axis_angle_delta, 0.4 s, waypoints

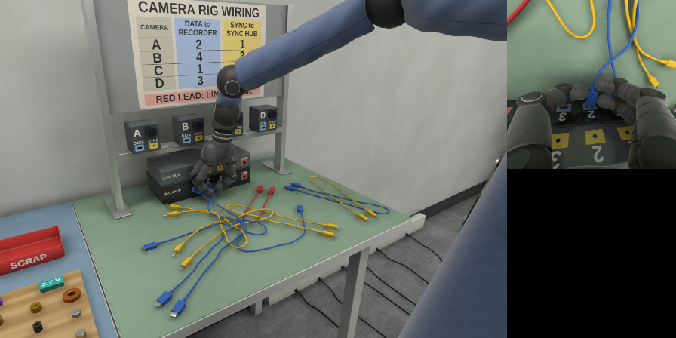R 945 -71 824, 12 15 -98, -3 99 15, 11, tips 0 -17 159, 15 14 161, -15 20 160. Base. Camera 63 336 1296, 78 -50 -38, -53 -85 2

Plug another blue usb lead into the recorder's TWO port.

position: 0.0 0.0 0.0; gripper: 0.3; thumb: 0.0 0.6 -0.4; index: 0.0 -0.7 -0.3; middle: 0.0 -0.4 -0.2
